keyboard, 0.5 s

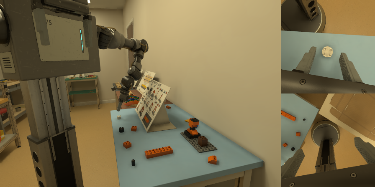R -183 -48 411, 0 100 0, -54 0 -84, 110. L -173 354 1049, -37 93 -3, -7 0 100, 52. Camera 439, -1 23 97, 100 3 0

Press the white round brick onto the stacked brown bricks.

L> a2 f6 w3 e1
